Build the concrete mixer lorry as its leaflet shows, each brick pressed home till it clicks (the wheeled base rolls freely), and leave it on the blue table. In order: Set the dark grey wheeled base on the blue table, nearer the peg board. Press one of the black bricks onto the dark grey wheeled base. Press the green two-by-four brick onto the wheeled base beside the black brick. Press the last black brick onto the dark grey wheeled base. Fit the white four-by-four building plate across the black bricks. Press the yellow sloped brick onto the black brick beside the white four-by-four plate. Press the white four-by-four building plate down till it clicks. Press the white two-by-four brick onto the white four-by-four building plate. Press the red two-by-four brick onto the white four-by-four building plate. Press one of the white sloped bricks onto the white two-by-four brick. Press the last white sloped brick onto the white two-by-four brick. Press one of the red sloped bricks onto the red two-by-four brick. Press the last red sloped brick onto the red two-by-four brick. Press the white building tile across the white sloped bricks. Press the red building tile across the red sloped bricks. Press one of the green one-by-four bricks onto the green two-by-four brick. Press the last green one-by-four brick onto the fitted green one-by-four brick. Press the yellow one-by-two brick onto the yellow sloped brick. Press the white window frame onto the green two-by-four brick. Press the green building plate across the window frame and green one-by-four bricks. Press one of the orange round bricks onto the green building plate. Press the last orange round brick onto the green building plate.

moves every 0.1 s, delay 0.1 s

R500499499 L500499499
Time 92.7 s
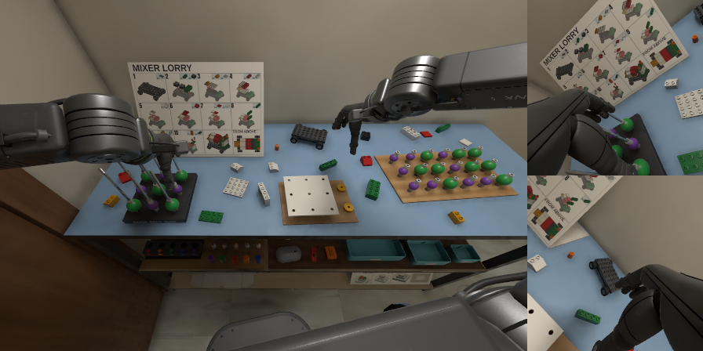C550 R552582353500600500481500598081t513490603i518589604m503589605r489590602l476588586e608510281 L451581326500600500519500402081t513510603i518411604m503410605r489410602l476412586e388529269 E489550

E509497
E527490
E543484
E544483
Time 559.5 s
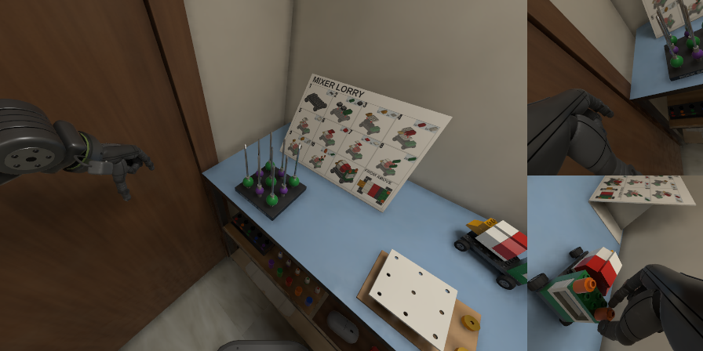C546 R656599294536592516458501591013t514521604i514558606m506537554r491536548l482535544e622542202 L434579326500600500483500402053t512505604i512416605m505464562r492466556l482467550e374549254 E500546

R487455493t499484500i499516500m500500505l500499502
R475452488m500500504r500500503l501498503
R466454483r500500502
R459460480m500500502l501499502
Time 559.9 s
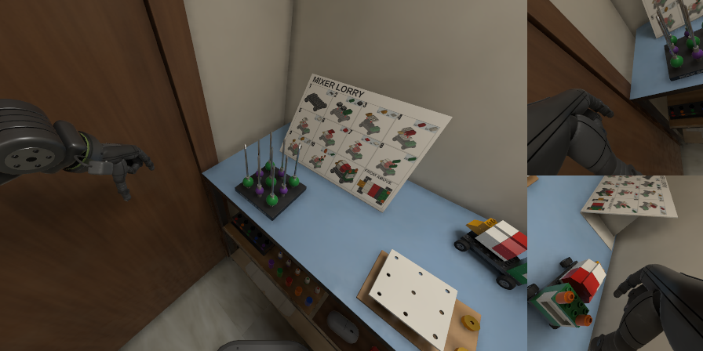C546 R652586292536592516458501591039t513504605i513575606m506536561r491534553l482533548e619538198 L434579326500600499483500402053t512505604i512416605m505464562r492466556l482467550e374549254 E500546

R459465480r500500502e478488474
R463472482e480491477
R469479485l500501501e483494482
R479487490e489496489
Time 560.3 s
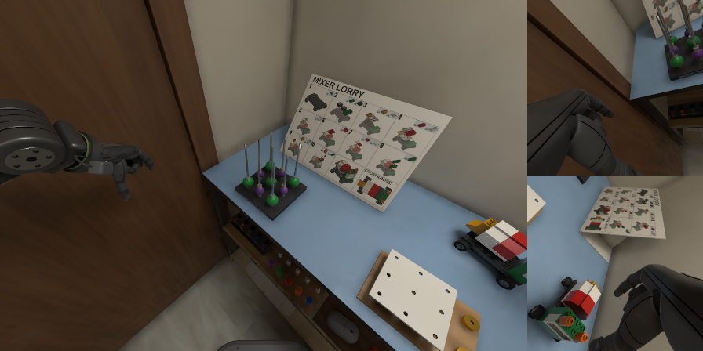C546 R640576286536592516458501591041t513503604i513576606m506536562r491534555l482532549e612534190 L434579326500600500483500402053t512505604i512416605m505464562r492466556l482467550e374549254 E500546

Re494498494
hold
hold
hold
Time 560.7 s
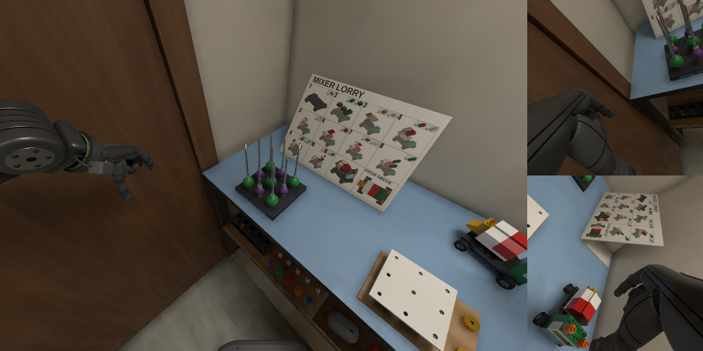C546 R636573284536592516458501591041t513503604i513576606m506536562r491534555l482533550e610532187 L434579326500600500483500402053t512505604i512416605m505464562r492466556l482467550e374549254 E500546

R500499499
hold
hold
hold
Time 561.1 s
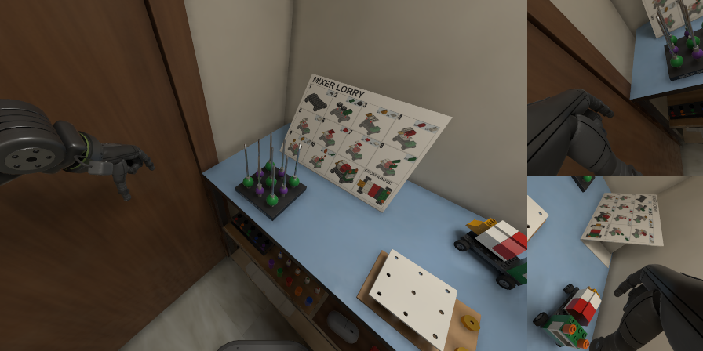C546 R636573284536592516458501591041t513503604i513576606m506536562r491534555l482533550e609533187 L434579326500600500483500402053t512505604i512416605m505464562r492466556l482467550e374549254 E500546

hold
hold
hold
hold
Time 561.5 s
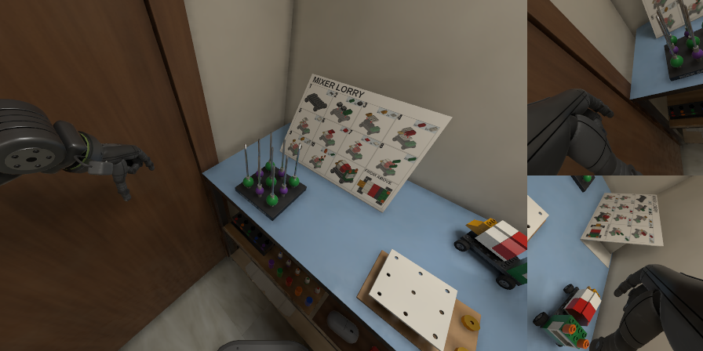C546 R636573284536592516458501591041t513503604i513576606m506536562r491534555l482533550e609532187 L434579326500600500483500402053t512505604i512416605m505464562r492466556l482467550e374549254 E500546

done
